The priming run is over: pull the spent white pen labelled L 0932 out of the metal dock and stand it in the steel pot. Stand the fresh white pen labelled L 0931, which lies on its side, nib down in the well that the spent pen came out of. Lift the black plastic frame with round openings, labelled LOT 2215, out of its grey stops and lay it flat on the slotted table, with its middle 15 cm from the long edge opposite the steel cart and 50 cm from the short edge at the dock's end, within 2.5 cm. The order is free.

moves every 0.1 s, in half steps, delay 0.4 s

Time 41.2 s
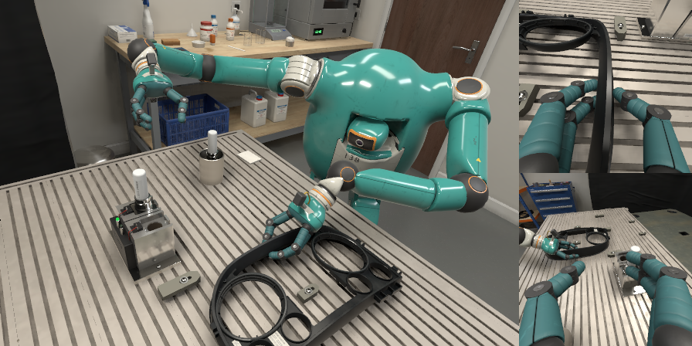C533 R455575422540539417410497456058t500462646i512537647m488537647e465578532 L520630378434557452441500581011t500517645i512484646m488494646e633602406

L500496500t500479490i500517493m500516491
L500474500498498497500
L502452503495498496500m500516492
L509440518494506495500
L520440533494516495500
L531460547496526498500
L537488555497532500500
L538500559499536498500e558504491
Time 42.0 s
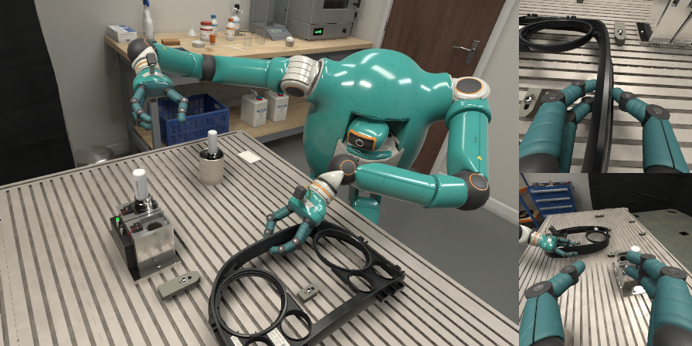C533 R455575421540539417410497456058t500462646i512537647m488537647e465578532 L520625379435557451440501580010t500516645i512484646m488494646e632599405

L536500558499538498500
L537498555499538498500
L538500554499536498500
L537500552500538500500
L536500548500538500500t500480491i500519492
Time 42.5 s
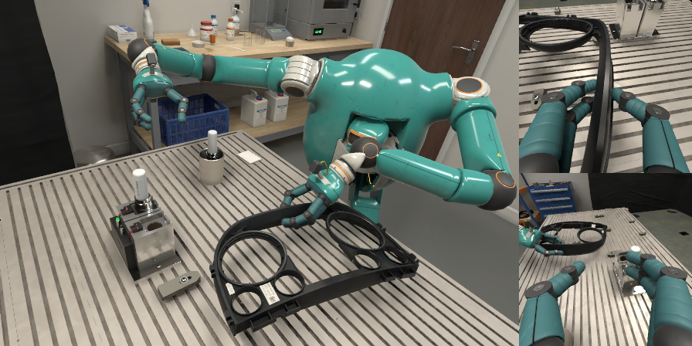C533 R455575421540539417410497456058t500462646i512537647m488537647e465578532 L528616392426557466462505592010t500516645i512483646m488494646e644595401

L537498545498536501500
L538498544500536500500
L537500542500538500500
L535500539500538500500
L535500536500538500500
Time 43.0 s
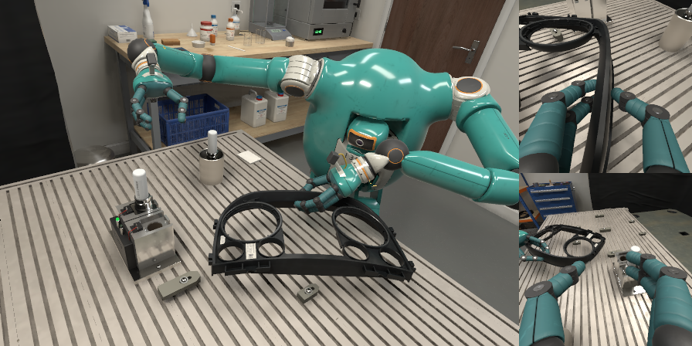C533 R455575421540539417410497456058t500462646i512537647m488537647e465577532 L538616407418558494496506600010t500516644i512484646m488494646e659591398

L533500533500536500500e519484498
L531502531500536500500e514496502
L531502531498538501500
L530500530498538501500
L529502528500536500500
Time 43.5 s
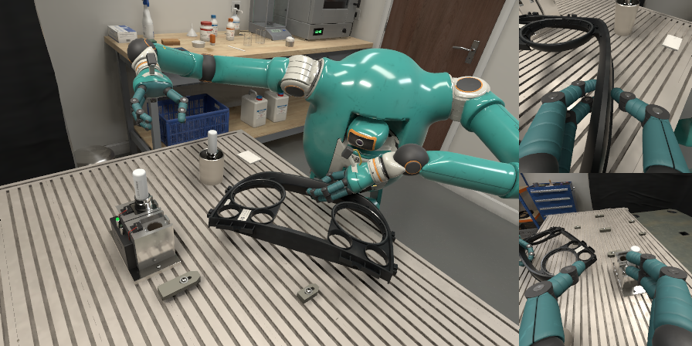C533 R455575421540539417410497456058t500462646i512537647m488537647e465577532 L548616419421557522531506595010t500516645i512484646m488494646e668584397

L528502527498536501500
L527506525498536501500
L523516520500532500500
L517528515500524500500
L509534508
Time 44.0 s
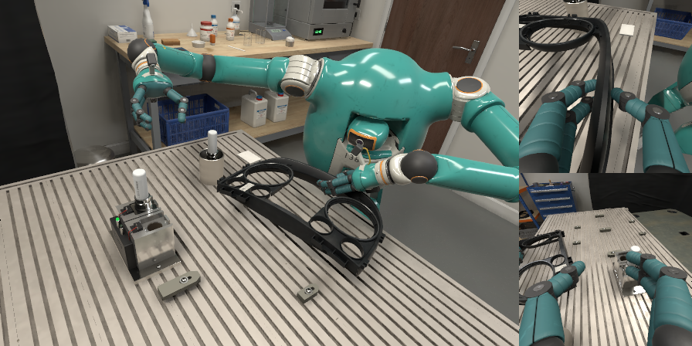C533 R455575421540539417410497456058t500462646i512537647m488537647e465577532 L557617428433557548561505579010t500516644i512484646m488494646e671587398

L504532502498504501500
L501518502
hold
hold
hold
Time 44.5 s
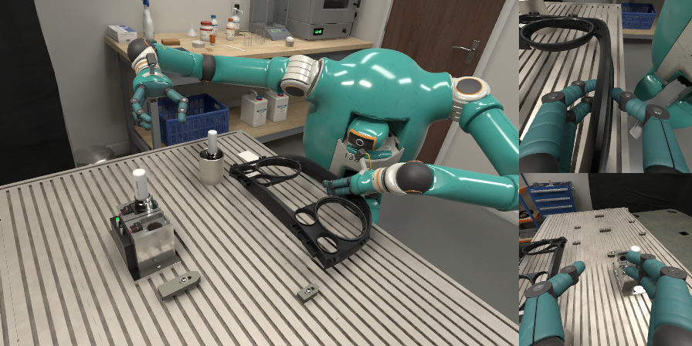C533 R455575421540539417410497456058t500462646i512537647m488537647e465577532 L563623433447557562578505562010t500516644i512484646m488494646e668593400

L499510498497496502500
L498522497494496505500
L499524498495496506500
L499520498495496504500t500481492i500520491e507504502
L499512498497498502500e504498499
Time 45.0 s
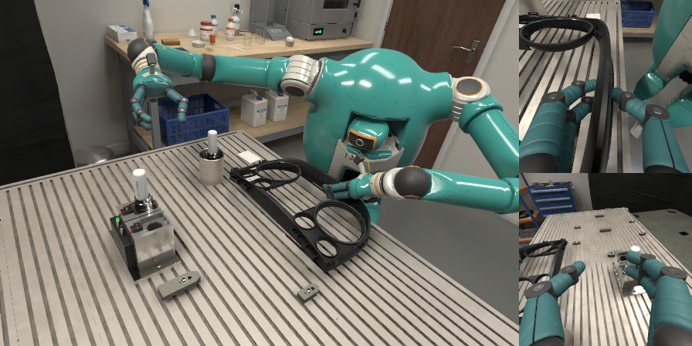C533 R455575422540539417410497456058t500462646i512537647m488537647e465577532 L563625434447558563579505561010t500516644i512484646m488494646e668594400

hold
hold
L500500500
hold
hold
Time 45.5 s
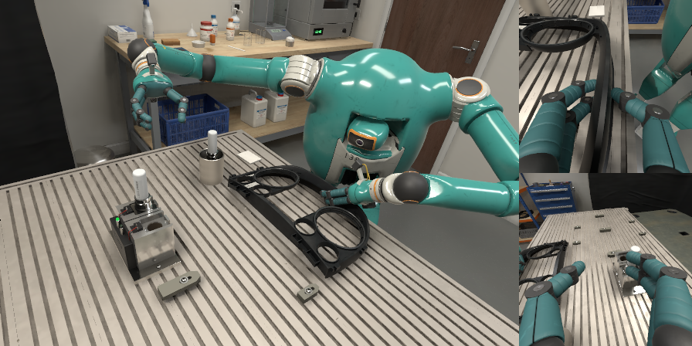C533 R455575422540539417410497456058t500462646i512537647m488537647e465577532 L562630433444558559577510563010t500516645i512484646m488494646e670596401

hold
hold
L500500500
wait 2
Lt500482492i500519491m500515492
L500500500500500500500t500491497i500510497m500507497
Lt500501500i500500501m500500501
Lt500502500i500498500m500498500
Lt500503500i500498499m500498499
Lt500503500i500497499m500496499
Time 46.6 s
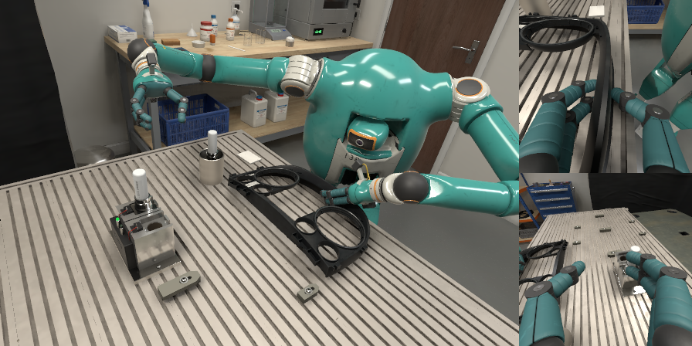C533 R455575422540539417410497456058t500462646i512537647m488537647e465577532 L562630433444558559577510564010t500516645i512484646m488494646e670596401

Lt500506500i500495499m500489500
Li500495499m500487500
Lt500502500i500498500
Li500501500
Li500502501
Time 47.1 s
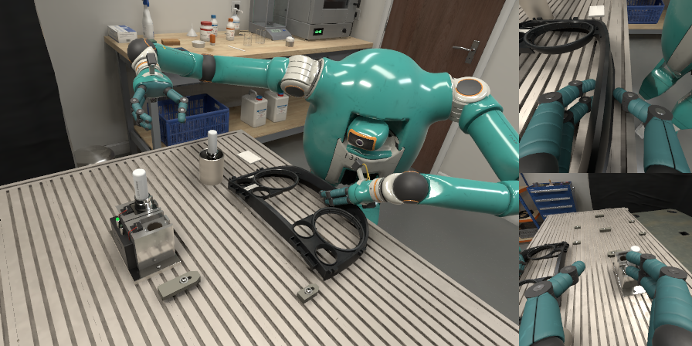C533 R455575422540539417410497456058t500462646i512537647m488537647e465577532 L562630433444558559577510563021t500521645i512479646m488488646e670596401

hold
hold
L500496500t500501501i500499500m500499501
L504480495
L508458491t500504500i500497499m500496500
L513434485t500503500i500497500m500497500
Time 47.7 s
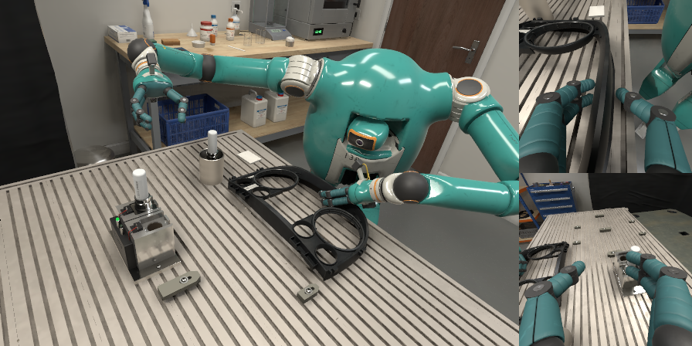C533 R455575422540539417410497456058t500462646i512537647m488537647e465577532 L562630433444558559577510563028t500523645i512478647m488478646e670596401

L518418481t500503500i500497500m500497500
L520424477t500504500i500496500m500496500
L521438474t500504500i500496500m500496500
L521448469t500505500i500495500m500495500e518466497
L521454469
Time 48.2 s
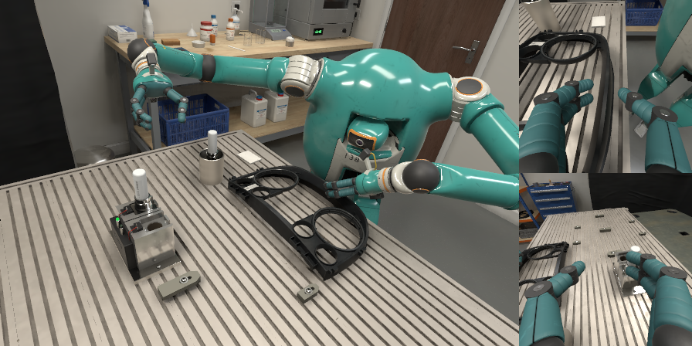C533 R455575422540539417410497456058t500462646i512537647m488537647e465577532 L565619430443558558576510564035t500527646i512475646m488475647e672591400

L521454469t500505500i500494500m500495500
L521456471i500496500
L517464477t500504500i500495500m500495500
L514476482
L507488490t500502500
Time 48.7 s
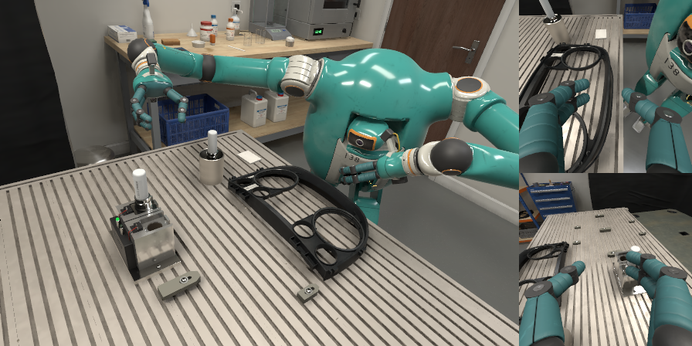C533 R455575422540539417410497456058t500462646i512537647m488537647e465577532 L571602423443558559576510564046t500532646i512469646m488469647e676581398

L500496497m500499500
hold
hold
hold
hold
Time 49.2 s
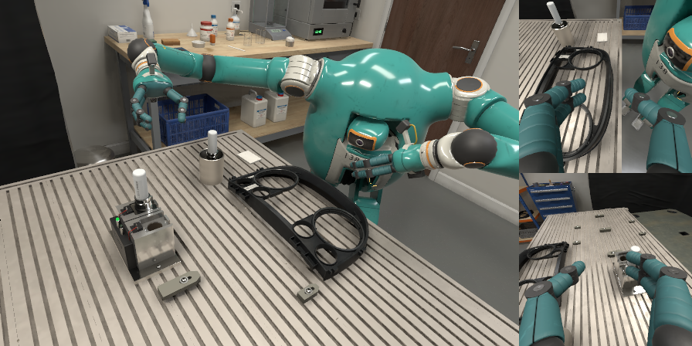C533 R455575422540539417410497456058t500462646i512537647m488537647e465577532 L574595418444558559576510564055t500537646i512464646m488464647e678577398

hold
hold
hold
hold
hold
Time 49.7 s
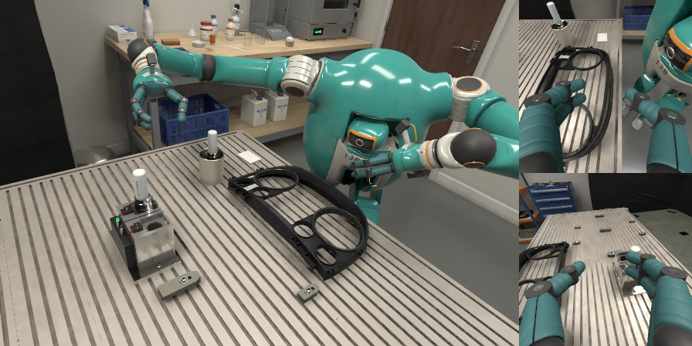C533 R455575422540539417410497456058t500462646i512537647m488537647e465577532 L574595418444558559577510564056t500537646i512464646m488464647e678577398

hold
hold
hold
hold
hold
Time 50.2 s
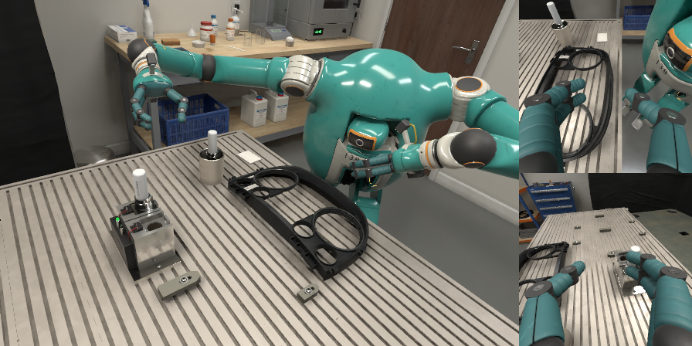C533 R455575422540539417410497456058t500462646i512537647m488537647e465577532 L574595418444558559577510564056t500537646i512464646m488464647e678577398

done
